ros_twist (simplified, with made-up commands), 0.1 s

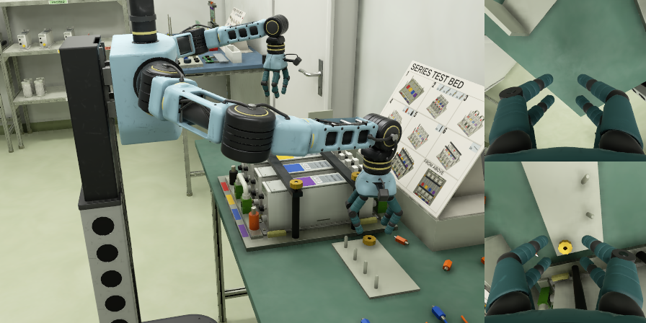R 505 -410 69, 0 0 -100, -97 25 0, 47, tips 19 -32 131, 19 31 131, -19 31 131, -19 -31 131. L 480 308 197, -1 3 -100, -67 -74 -1, 33, tips 19 25 131, 19 -25 131, -19 -25 132, -19 25 131. Base. Camera 30 -1315 645, 18 90 -39, 98 -21 -3

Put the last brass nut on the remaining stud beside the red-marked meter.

right_twist: {linear: {x: 0.002, y: 0.005, z: -0.126}, angular: {x: 0.00, y: 0.00, z: 0.00}}
right_gripper: {position: 0.046}
right_thumb: {thumb_x: 0.000, thumb_y: 0.000, thumb_z: 0.000}
right_index: {index_x: 0.000, index_y: 0.000, index_z: 0.000}
right_middle: {middle_x: 0.000, middle_y: 0.000, middle_z: 0.000}
right_ring: {ring_x: 0.000, ring_y: 0.000, ring_z: 0.000}
left_twist: {linear: {x: 0.000, y: 0.000, z: 0.000}, angular: {x: 0.00, y: 0.00, z: 0.00}}
left_gripper: {position: 0.034}
left_thumb: {thumb_x: 0.000, thumb_y: 0.000, thumb_z: 0.000}
left_index: {index_x: 0.000, index_y: 0.000, index_z: 0.000}
left_middle: {middle_x: 0.000, middle_y: 0.000, middle_z: 0.000}
left_ring: {ring_x: 0.000, ring_y: 0.000, ring_z: 0.000}
cmd_vel: {linear: {x: 0.000, y: 0.000}, angular: {z: 0.00}}
